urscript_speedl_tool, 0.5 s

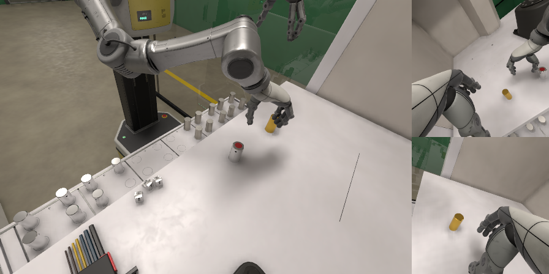R 212 343 419, 9 99 8, 99 -10 12, 63, tips 12 11 134, 25 90 136, 7 91 135, -11 91 131. L 235 168 649, 0 100 0, -73 0 68, 104, tips 9 10 133, 25 -112 135, 6 -113 135, -11 -113 131. Camera 1378, 9 72 69, 99 -12 0

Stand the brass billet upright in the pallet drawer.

speedl(in_tool([0.132, 0.160, 0.033, -0.05, 0.04, 0.08]), a=5) # right
rq_move(99) # right
set_thumb([0.000, 0.000, 0.000]) # right
set_index([0.000, 0.000, 0.000]) # right
set_middle([0.000, 0.000, 0.000]) # right
set_ring([0.000, 0.000, 0.000]) # right
speedl(in_tool([-0.002, 0.000, 0.000, 0.00, 0.00, 0.00]), a=5) # left
rq_move(0) # left
set_thumb([0.000, 0.000, 0.000]) # left
set_index([0.000, 0.000, 0.000]) # left
set_middle([0.000, 0.000, 0.000]) # left
set_ring([0.000, 0.000, 0.000]) # left
